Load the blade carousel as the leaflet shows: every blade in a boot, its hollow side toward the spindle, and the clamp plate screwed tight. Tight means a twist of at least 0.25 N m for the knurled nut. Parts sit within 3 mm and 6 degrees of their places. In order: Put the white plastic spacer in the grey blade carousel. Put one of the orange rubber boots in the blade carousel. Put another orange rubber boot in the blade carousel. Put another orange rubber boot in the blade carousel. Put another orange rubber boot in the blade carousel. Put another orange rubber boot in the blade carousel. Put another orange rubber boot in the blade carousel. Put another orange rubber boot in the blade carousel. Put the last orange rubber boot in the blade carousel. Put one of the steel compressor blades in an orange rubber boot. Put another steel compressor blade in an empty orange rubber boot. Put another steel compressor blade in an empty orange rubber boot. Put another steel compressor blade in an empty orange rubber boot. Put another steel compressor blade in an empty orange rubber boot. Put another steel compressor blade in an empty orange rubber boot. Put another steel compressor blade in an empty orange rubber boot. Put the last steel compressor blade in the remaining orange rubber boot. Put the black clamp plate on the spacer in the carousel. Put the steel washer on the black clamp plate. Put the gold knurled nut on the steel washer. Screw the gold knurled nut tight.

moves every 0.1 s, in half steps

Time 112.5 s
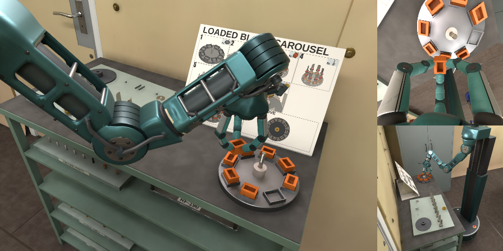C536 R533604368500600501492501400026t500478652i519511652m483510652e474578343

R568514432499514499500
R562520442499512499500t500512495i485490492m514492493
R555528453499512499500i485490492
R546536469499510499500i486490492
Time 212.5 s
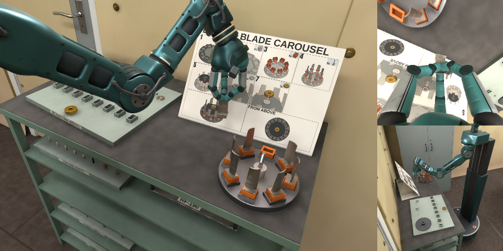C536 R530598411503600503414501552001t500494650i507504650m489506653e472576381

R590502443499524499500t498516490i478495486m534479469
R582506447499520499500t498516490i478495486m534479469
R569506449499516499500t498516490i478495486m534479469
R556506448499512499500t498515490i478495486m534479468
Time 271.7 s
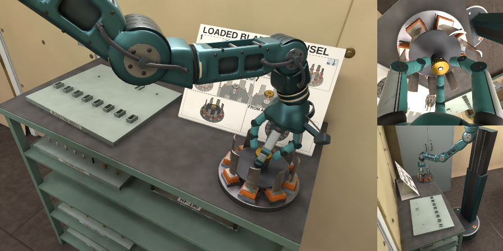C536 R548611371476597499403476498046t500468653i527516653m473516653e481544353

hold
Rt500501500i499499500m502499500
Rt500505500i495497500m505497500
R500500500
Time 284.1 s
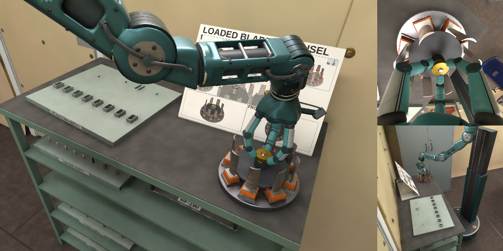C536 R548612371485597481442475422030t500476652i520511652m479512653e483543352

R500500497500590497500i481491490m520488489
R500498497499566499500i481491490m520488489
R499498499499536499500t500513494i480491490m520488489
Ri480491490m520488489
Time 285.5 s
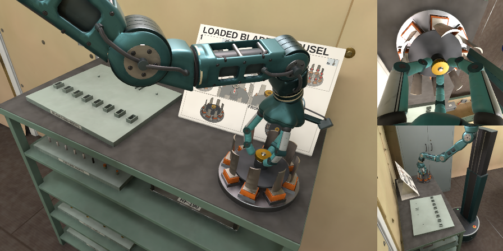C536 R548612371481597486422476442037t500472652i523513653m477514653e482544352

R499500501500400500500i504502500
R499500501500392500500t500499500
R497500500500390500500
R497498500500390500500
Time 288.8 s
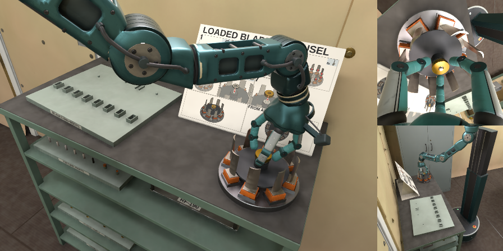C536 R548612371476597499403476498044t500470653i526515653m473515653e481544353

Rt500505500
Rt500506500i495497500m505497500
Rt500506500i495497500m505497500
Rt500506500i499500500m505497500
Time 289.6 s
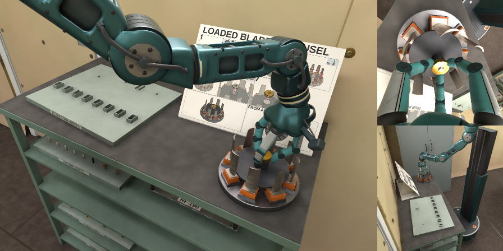C536 R548612371477597506406476523031t500476652i521512652m480512652e481544354

R496500496500600500500
R496500496500610500500i484491493m514492493
R494500498500610500500t500514495i483490492m516491492
R493500499499610501500t500515494i481489491m518490491
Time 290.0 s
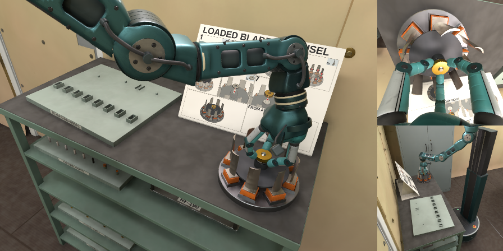C536 R548612370487597520443476578031t500476652i521512652m480512652e483543354

R494500500500610503500t500516493i480488490m519489490
R493500502501610501500
R492500503500610500500
R493500505500610500500
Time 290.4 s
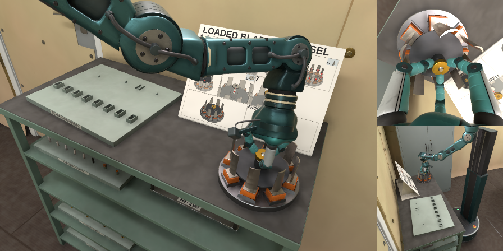C536 R548612370508597523528476593030t500477652i521512652m480512652e485540355

R493500505501610501500
R493500505501610501500
R495500506501610501500
R498500506501610501500
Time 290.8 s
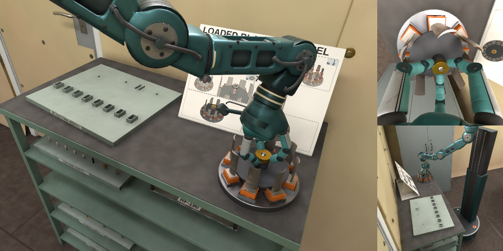C536 R547612370522597512582476551030t500477652i521512652m480512652e487537355

R498500506503610500500
R499500507503608500500
R502500507503610500500
R502500507501610499500
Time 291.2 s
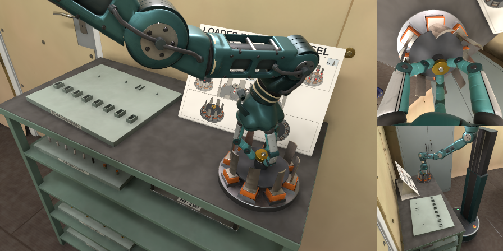C536 R547612370523597493594476474030t500477652i521512652m480512652e488537354

R503500505501610499500
R504500504501610499500
R504500504501610499500
R506500502501610499500
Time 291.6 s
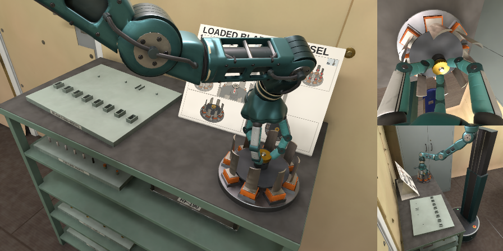C536 R547612371509597477536475410030t500477652i521512653m480512652e485540353

R506498500501610499500
R506498500500610500500t500514494m520490489
R504500498500610500500m520490490
R503500497500610497500m520490490
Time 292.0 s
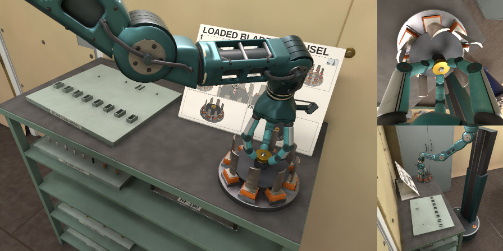C536 R547612371489597478458476412030t500477652i521512653m480512652e483542352

R503498497500606497500m520490490
R503500497500588500500m520491490
R503500497500568500500m520491490
R500500497499538499500t500511496i482490491m517492492
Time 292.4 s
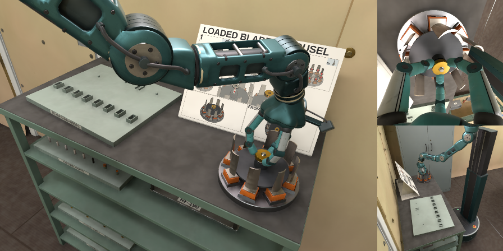C536 R548612371479597488416476451030t500477652i521512653m480512652e482544353

Rt500509497i485491493m514494494
Rt500510496i484490492m515494493
Rt500512496i482489491m517493492
Rt500510496i485491493m514494494
R500500497t500503499i495497498m505498498
Rt500499500i501500500m499500500
Rt500498500i501501500
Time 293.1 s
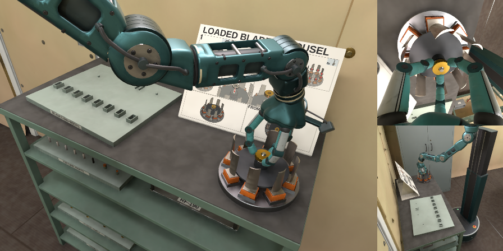C536 R548612371480597488415476453033t500476652i523513653m478512653e481544353

R499500499500496500500t500498500i502501500m499501500
R499500499500474500500t500498500i502501500m498501500
R497500500499446501500t500494500i504503500m495503500
R497500500499418501500m495503500
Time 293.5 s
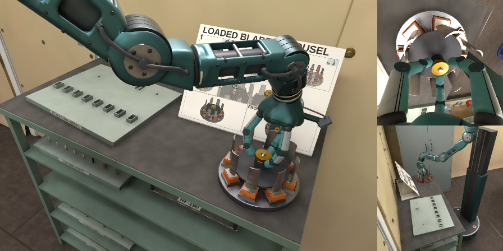C536 R548612371483597482432475431041t500471652i525515653m475514653e482544352

R496498502501398501500
R496498502501388501500m498501500
R497498503500384500500
R497500500500386500500
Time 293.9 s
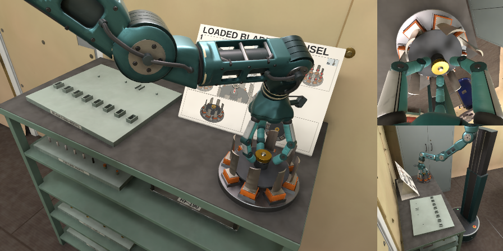C536 R547612371502597475505475403046t500469652i527516653m472516653e483542352

R497500500500386500500
R497500497500386503500
R497500497500386503500
R500500497500386500500
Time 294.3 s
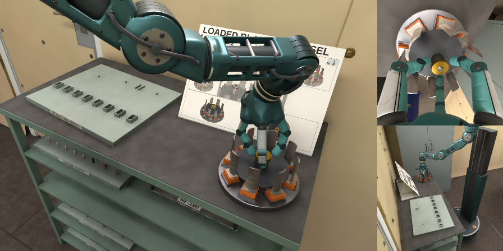C536 R547612370519597485576475440047t500469652i527516653m472516653e487539353

R500500497500386500500
R500498497500386500500
R497500497499384501500
R499500499499384501500
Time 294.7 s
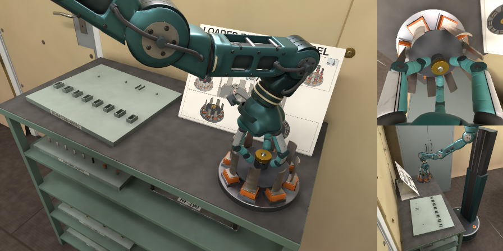C536 R547612370524597505595476519047t500469652i527516653m472516653e488537354

R500500500500386500500
R500500500500386500500
R500500500499386499500
R503500500499386499500
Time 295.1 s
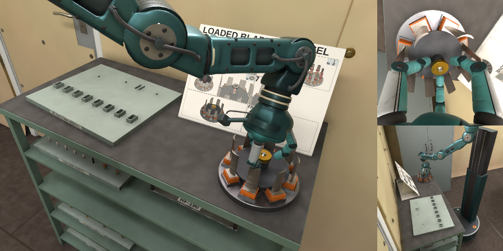C536 R547612370515597520557475578047t500469652i527516653m472516653e487538355

R501500499499386499500
R503500500500386500500
R503500500499388501500
R503500500499406499500
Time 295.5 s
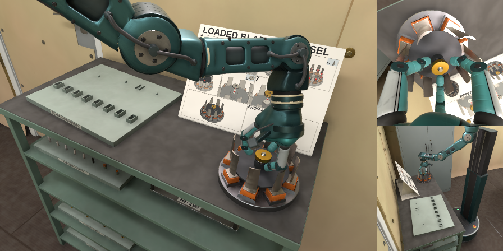C536 R548612370492597523471476592047t500469652i527516653m472516653e485540355

R501500501499430499500
R501498501499462499500
hold
hold
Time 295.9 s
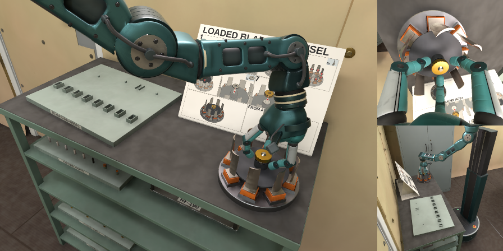C536 R548612370488597520449477583047t500469652i527516653m472516653e483542355

hold
Rt500505500i495497500m505497500
hold
Rt500505500i495497500m505497500
Rt500505500i495497499m505497499
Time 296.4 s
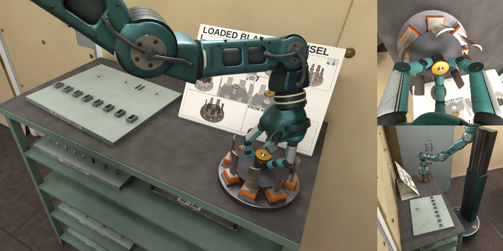C536 R548612370488597520450476583038t500473652i524514653m476514653e483542355

Rt500505500i495497500m505497500
Rt500500499i498499500m501499500
R497500500500512500500t500509496i488493494m512493494
R497502500501536501500t500519491i476486486m524486486
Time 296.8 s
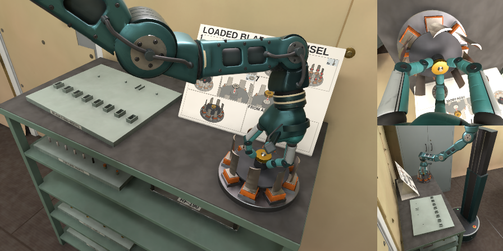C536 R548612370489597521456476586032t500475652i520512652m479512653e483542355

R497502500501564501500t500526487i469482478m532482478
R494500500500588500500i470482479
R494498500500602500500m530483480
R494500500500608500500
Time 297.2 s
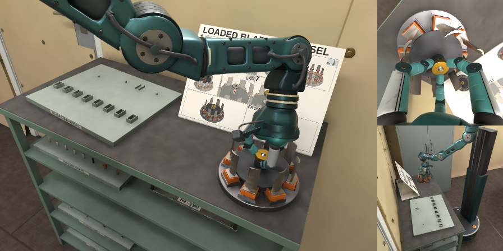C536 R548612370505597523519476595030t500477651i520512652m480512652e485540355

R495500503501608501500
R495500503501606501500
R497500503501596501500
R497498503500578500500
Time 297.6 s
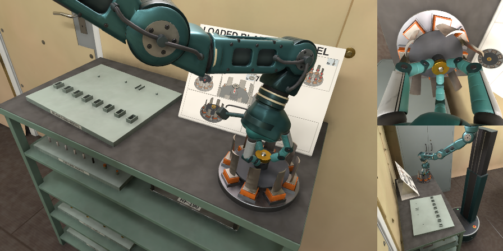C536 R547612370519597515574476563030t500477651i520512652m480512652e488537355

R497498503500560500500
R499498504501544499500
R499498504503536500500
R497498503503536500500
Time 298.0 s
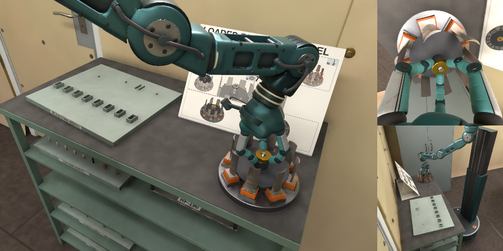C536 R547612370523597507593476528030t500477651i520512652m480512652e488536355

R500498503501536499500
R500500503501534499500
R500498503501534499500
R500498503501536499500
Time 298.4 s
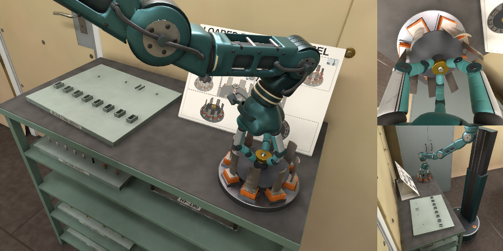C536 R547612370524597500597476502030t500477651i520512652m480512652e488536354

R500498503500536500500
R500498503500536500500
R499498501501536499500t500517492i475486485m524487486
R499500501500536497500t500516493i478487487m522488488
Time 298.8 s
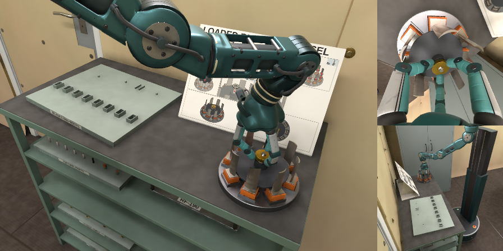C536 R547612371523597494594476476030t500477651i520512652m480512652e488537354

R499500501500536497500t500518492i474485485m525486486
R500500503500536500500t500521490i472484482m528485483
R500500503500536500500t500523489i469482479m530483480
R500500503501536499500
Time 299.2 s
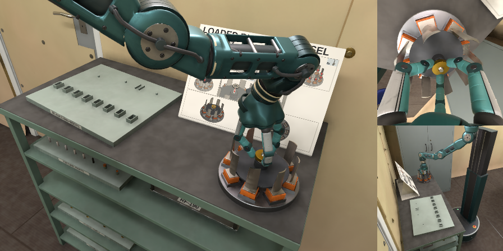C536 R547612371521597488584476452030t500477651i520512652m480512652e488537354

R500500503501536499500m530483480
R501500501500534500500m530483480
R501500501500530500500
R501500501500522497500
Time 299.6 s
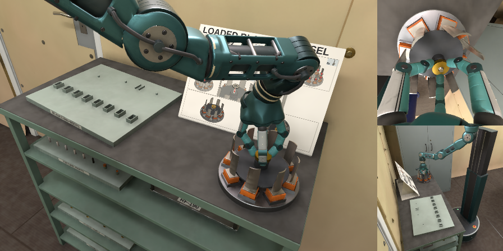C536 R547612371517597484572476435030t500477651i520512652m480512652e487538353

R501500501500516497500
R501500501500512500500
R500500500500496500500
hold
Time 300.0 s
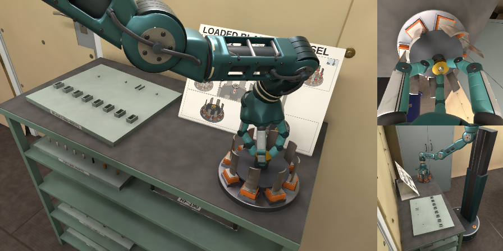C536 R547612371517597483570476432030t500477651i521512652m480512652e487538353

hold
hold
hold
R500500500499520499500m530484480
R500500500499540499500t500517493i474485485m524488486
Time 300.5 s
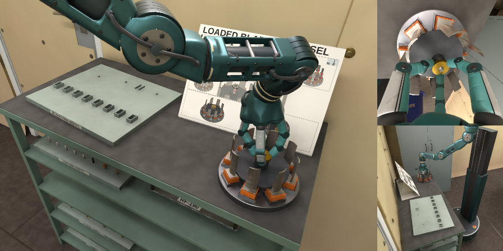C536 R547612371516597482566476429030t500477651i521512652m480511652e486539353

R500500500500546500500t500518492i474485484m525487485
R500500500500544500500t500520491i471483481m528486483
R500500500499534499500t500523488i468482478m530484480
R500500500499522499500m530484480
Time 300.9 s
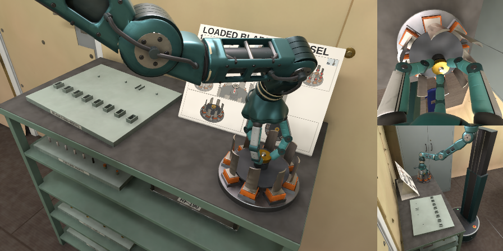C536 R547612371510597478541476412030t500477651i521512652m480511652e486540353

R499500499501512499500t500523489m530484480
Ri469482479m530485480
Rm530485480
Rm530485481
Rm530485481
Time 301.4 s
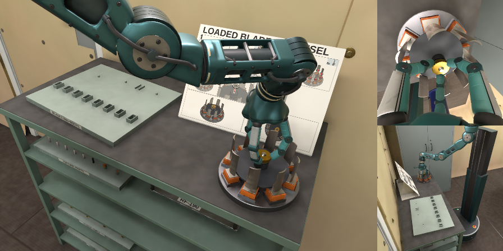C536 R547612371509597478538476411030t500477651i521512652m480511652e485541352

R500500500497508500500m530485481
R500500500497512500500m530485481
R500500500499514499500m530485481
R500500500499514499500m530485481
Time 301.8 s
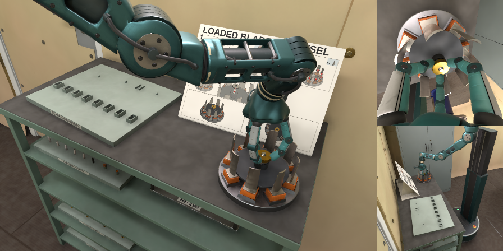C536 R547612371508597477533476409030t500477651i521512652m480511652e485540352

R500500500499510499500m530485480
R500500500499508499500m530485480
Rm530485480
Rm530485480
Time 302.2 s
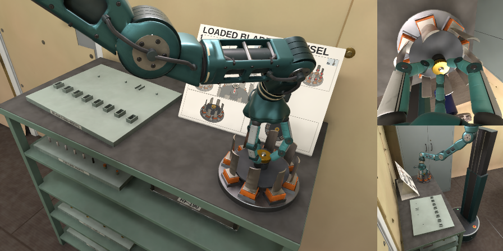C536 R547612371507597477528476407030t500477651i521512652m480511652e485541352

Rm530485480
Rm531486480
Rt500517492i475486485m524489486
Rt500506498i491495497m509496497
Rt500499500i500500501m499500500
R501500499t500499500i501500500
R501500499500502500500t500498500i501501500m499501500
R503496500t500498500i501501499m498501500
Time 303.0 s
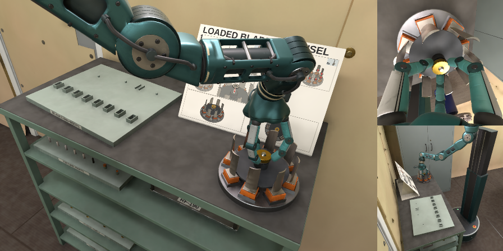C536 R547612371507597476528476407034t500475652i523513653m479512652e485541352

R503488500t500494500i505503499m494503500
R503476500t500493500
R499464501t500493500m495503500
R486450498t500498500
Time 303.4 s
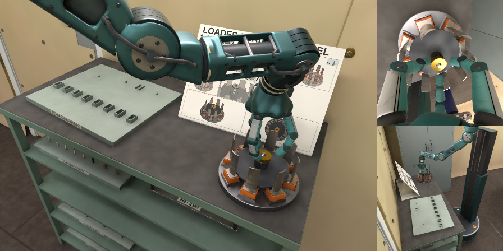C536 R548609371507597477527476407045t500469652i527516652m474515652e484541352

R474442493
R465444488
R465448488
R470458492
